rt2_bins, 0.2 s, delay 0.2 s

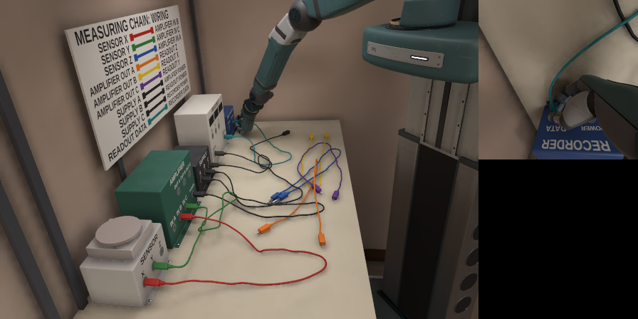R 257 -714 45, 16 -97 -18, 13 20 -97, 8, tips 15 37 124, 24 59 126, 8 61 125. Base. Camera 712 651 567, -28 -85 -44, -93 35 -9

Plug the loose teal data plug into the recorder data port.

0 132 124 128 128 128 130 255 128 128 128 128 128 128 128 128 128 128 128 128
